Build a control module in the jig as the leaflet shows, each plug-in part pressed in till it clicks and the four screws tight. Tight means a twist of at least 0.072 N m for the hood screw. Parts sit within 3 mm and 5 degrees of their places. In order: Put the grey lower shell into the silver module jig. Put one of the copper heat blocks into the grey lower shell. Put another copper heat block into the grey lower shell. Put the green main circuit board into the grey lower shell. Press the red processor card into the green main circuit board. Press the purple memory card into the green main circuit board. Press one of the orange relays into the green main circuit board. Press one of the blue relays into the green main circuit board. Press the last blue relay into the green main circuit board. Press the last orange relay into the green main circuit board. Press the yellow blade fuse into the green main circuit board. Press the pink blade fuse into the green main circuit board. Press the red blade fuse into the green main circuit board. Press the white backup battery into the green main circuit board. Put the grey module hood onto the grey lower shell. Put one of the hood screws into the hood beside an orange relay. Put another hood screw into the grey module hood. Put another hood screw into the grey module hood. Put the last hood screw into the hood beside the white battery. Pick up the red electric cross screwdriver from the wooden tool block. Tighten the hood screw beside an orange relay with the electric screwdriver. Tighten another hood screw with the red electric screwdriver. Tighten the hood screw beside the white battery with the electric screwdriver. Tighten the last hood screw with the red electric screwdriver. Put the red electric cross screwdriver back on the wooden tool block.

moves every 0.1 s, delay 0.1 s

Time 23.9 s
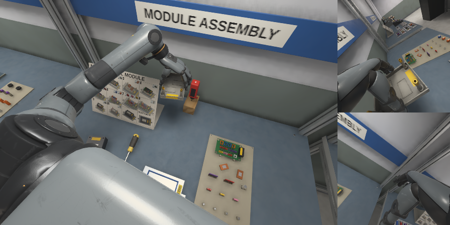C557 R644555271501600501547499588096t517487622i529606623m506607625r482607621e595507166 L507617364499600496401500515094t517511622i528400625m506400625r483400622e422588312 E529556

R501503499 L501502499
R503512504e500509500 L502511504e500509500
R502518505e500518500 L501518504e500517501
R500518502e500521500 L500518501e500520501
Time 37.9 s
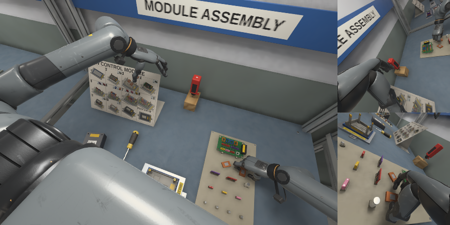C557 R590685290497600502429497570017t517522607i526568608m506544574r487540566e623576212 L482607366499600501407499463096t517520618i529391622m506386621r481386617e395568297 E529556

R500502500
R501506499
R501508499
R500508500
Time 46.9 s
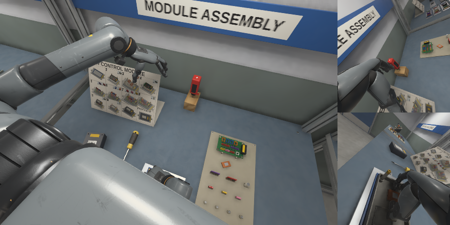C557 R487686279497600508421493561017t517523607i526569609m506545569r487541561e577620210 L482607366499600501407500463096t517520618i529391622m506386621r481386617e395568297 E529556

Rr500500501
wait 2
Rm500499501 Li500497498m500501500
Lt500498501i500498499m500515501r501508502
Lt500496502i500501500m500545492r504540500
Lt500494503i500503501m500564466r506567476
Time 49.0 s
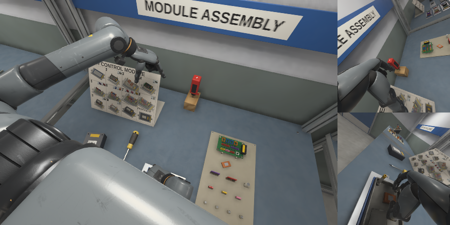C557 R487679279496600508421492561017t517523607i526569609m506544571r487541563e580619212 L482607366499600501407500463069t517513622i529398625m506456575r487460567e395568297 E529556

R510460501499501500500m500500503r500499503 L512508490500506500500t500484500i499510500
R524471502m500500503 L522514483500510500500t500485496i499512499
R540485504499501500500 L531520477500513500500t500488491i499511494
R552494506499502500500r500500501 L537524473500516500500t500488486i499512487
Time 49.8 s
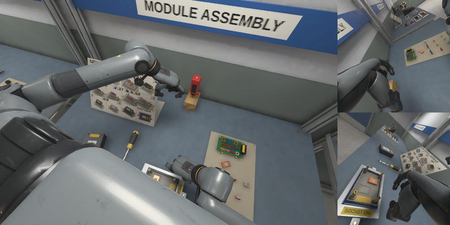C557 R515661283497600507424493564017t517523607i526569609m506544575r487540567e602605208 L504622350499600502400499495027t517483608i527423610m506456575r487460567e404577305 E529556

R552499508499502499500 L537524471500516499500t500499499i500502499m500501500r500501500
R553498507499502500500 L537525471499517499500t500496498i500505496m500500499r500500499
R554498507499502500500 L538526472499517500500t500492498i499509497m500500497r500500497
R554498507499502499500 L538526473500517500500t500501500i500501500m500500501r500500501
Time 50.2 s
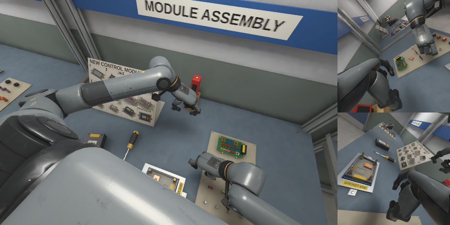C557 R539660286497600505425494566017t517523607i526569609m506544575r487540567e615591205 L521633337500600501402500521022t518480607i526426609m506457574r487460566e416587310 E529556

R555498507499502499500 L538526472500517499500t500498500i500504500m500500499r500499500
R554497507499502500500 L538526472500516499500t500503501i500497502m500500502r500500502
R552497507499502500500 L538525471500516499500m500500501r500500501
R552498505 L538524471500517499500
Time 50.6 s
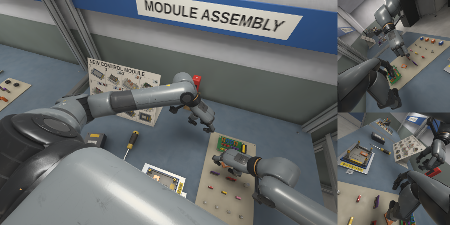C557 R562659290498600505427495568017t517523607i526569609m506544575r487540567e623574204 L538644325500600501411500545018t518477607i526430608m506456573r487459566e432595314 E529556

R553498505499502500500 L538524471500517499500
R553499505498502500500 L539525471500516500500
R553499505498502499500 L539525471500516500500
R551498506 L537525472500516499500
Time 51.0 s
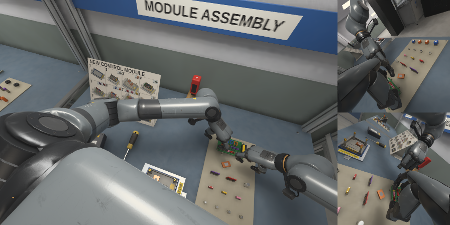C557 R586658292498600503429497571017t517523607i526569609m506544575r487540567e627561206 L555656313500600500425500567020t518479607i526428609m506457575r487460567e453600315 E529556

R552497507499502500500 L534526472500516499500
R547498506499502500500 L526525478500512499500
R544499506499502500500e500503506 L517524486500507499500
R534498505499501500500e500503506 L508523494500504499500
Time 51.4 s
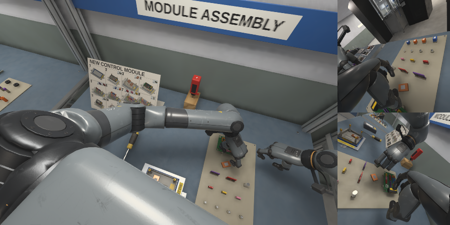C557 R606658295499600502431497572017t517523607i526569609m506544575r487540567e627559207 L568666302501600499441501581020t518479607i526428609m506456575r487460567e473602312 E529556

R523497504e500501504 L503524499
R511499502 L500524500
R504499501 L499524500
L499521500
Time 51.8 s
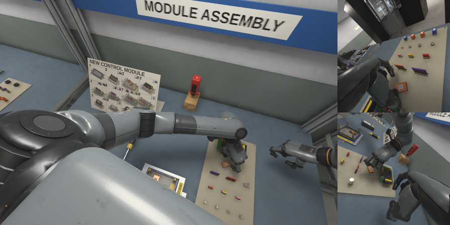C557 R619657297499600501432498573017t517523607i526569609m506544575r487540567e627560209 L572678300501600499446501584020t518479607i526428609m506456575r487460567e479603308 E529556

R501500499 L500517499
L500511499
L500505500
hold
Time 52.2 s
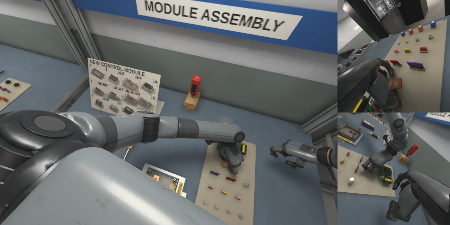C557 R619657297499600501432498573017t517523607i526569609m506544575r487540567e627560209 L572685300501600499446501584020t518479607i526428609m506456575r487460567e482604305 E529556

hold
hold
L500502499
L501505499
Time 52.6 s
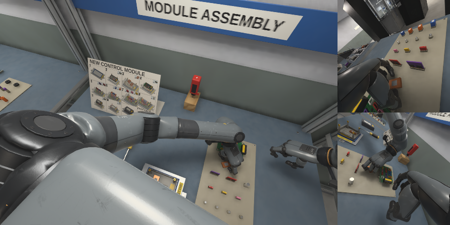C557 R620657297499600501432498573017t517523607i526569609m506544575r487540567e627560209 L572686300502600499445501584020t518479607i526428609m506456575r487460567e482604305 E529556

L501506499
L501505499
hold
hold
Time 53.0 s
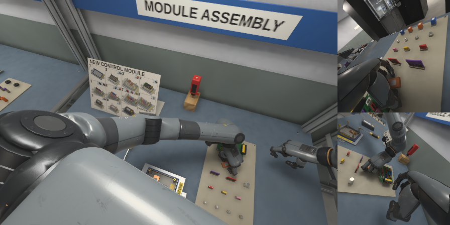C557 R619657297499600501432498573017t517523607i526569609m506544575r487540567e627560209 L572688299502600499445501584020t518479607i526428609m506456575r487460567e484604304 E529556

Lt500498500i500503500
L499501500t500495500i500505500
Li500505500
Li500505500
Li500505500
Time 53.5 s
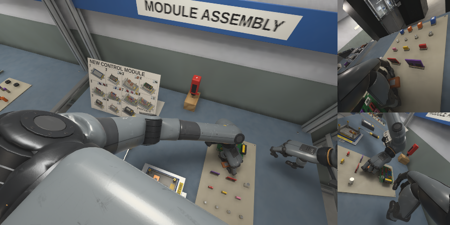C557 R620657297499600501432498573017t517523607i526569609m506544575r487540567e627560209 L572689299502600499445501584014t518475607i526432609m506456575r487460567e484604304 E529556

Lt500504500i500503500
Lt500501500i500502499
Lt500497499i500503498m500500497r500500498
Lt501494498i500504497r500500497
Lm500500497
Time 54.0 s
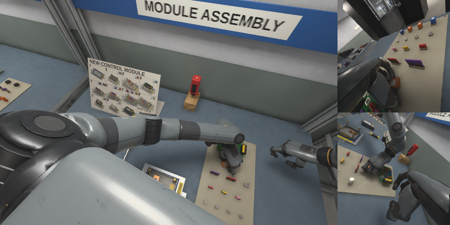C557 R620657297499600501432498573017t517523607i526569609m506544575r487540567e627560209 L572689299502600499445501584013t517476607i526436609m506456574r487460566e484604304 E529556

Lt500495499i499507498m500500497r500500497
Lm500500497r500500497
Lm500500497
Lm500500497r500500497
